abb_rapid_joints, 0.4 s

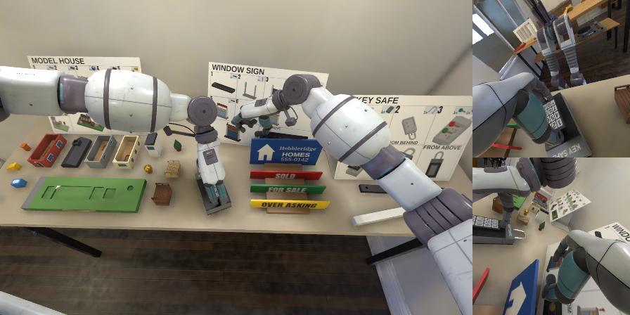R joints 69 22 -59 87 77 -64 -37, 695 101 102, 1 9 -100, 8 99 9, 18, tips 24 31 133, 25 85 135, 9 54 93. L joints 95 53 -106 110 113 -69 -97, 465 174 67, -1 0 -100, 81 59 -1, 79, tips 22 -8 154, 30 -107 155, 6 -108 155. Torso joints 511. Base. Head 14 54. Camera 166 18 691, 57 14 -81, 25 -97 0
T_ROB_R: MoveAbsJ [69.0,22.0,-58.9,87.0,76.5,-64.4,-37.3], vmax, fine, tool0;
T_ROB_R: g_MoveTo 18.0;
T_ROB_R: Set_thumb [24.2,31.2,133.0];
T_ROB_R: Set_index [25.3,85.0,135.4];
T_ROB_R: Set_middle [8.9,54.2,92.9];
T_ROB_L: MoveAbsJ [95.4,52.6,-105.6,110.4,112.9,-68.6,-96.7], vmax, fine, tool0;
T_ROB_L: g_MoveTo 78.7;
T_ROB_L: Set_thumb [21.6,-8.1,153.6];
T_ROB_L: Set_index [30.1,-106.8,154.9];
T_ROB_L: Set_middle [6.1,-107.7,154.9];
Set_torso [510.6];
Set_base [0.0,0.0,0.0];
Set_head [14.3,54.3];

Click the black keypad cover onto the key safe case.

T_ROB_R: MoveAbsJ [68.7,22.0,-58.9,87.0,76.6,-64.3,-37.4], vmax, fine, tool0;
T_ROB_R: g_MoveTo 18.6;
T_ROB_R: Set_thumb [24.3,30.7,133.5];
T_ROB_R: Set_index [25.4,85.8,135.4];
T_ROB_R: Set_middle [8.9,54.2,93.0];
T_ROB_L: MoveAbsJ [95.5,52.7,-105.5,110.7,112.6,-68.6,-96.3], vmax, fine, tool0;
T_ROB_L: g_MoveTo 63.8;
T_ROB_L: Set_thumb [22.3,-28.0,152.8];
T_ROB_L: Set_index [29.9,-94.5,154.6];
T_ROB_L: Set_middle [6.1,-100.5,154.3];
Set_base [0.0,-0.1,0.0];
Set_head [14.2,54.2];
